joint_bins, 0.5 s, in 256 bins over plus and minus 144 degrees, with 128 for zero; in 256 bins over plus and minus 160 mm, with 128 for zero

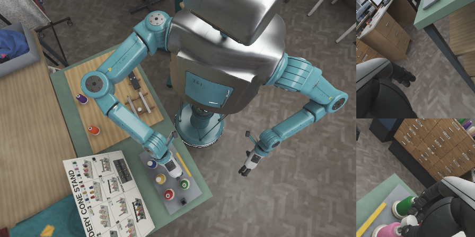R joints 90 25 -105 99 65 -41 30, 476 5 134, 0 0 -100, 56 83 0, 15, tips 15 32 124, 21 63 125, 4 61 126. L joints -31 52 -8 128 7 -48 48, 294 324 -14, 0 0 -100, -100 0 0, 96, tips 15 12 123, 21 -106 124, 4 -106 125. Torso joints 359. Base. Camera 477 44 928, -27 -15 -95, -41 91 -3

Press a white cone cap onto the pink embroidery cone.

127 128 128 127 128 128 128 2 128 128 128 128 128 128 128 128 128 128 128 128 128 128 128 128 255 128 128 128 128 128 128 128 128 128 128 128 128 128
